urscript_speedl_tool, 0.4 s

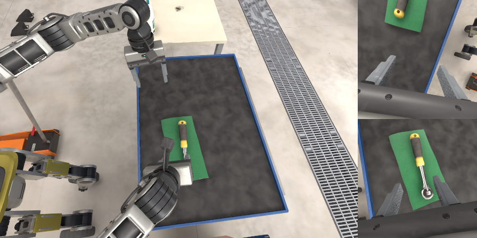R 14 545 150, 19 80 57, 96 -26 5, 59. L -69 501 405, 13 97 -22, -98 9 -20, 80. Camera 648, 4 89 46, 100 -4 0

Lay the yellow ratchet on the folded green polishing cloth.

speedl(in_tool([-0.091, -0.112, -0.191, 0.00, -0.01, 0.00]), a=5) # right
rq_move(94) # right
speedl(in_tool([0.001, 0.000, 0.000, 0.00, 0.00, 0.00]), a=5) # left
rq_move(70) # left
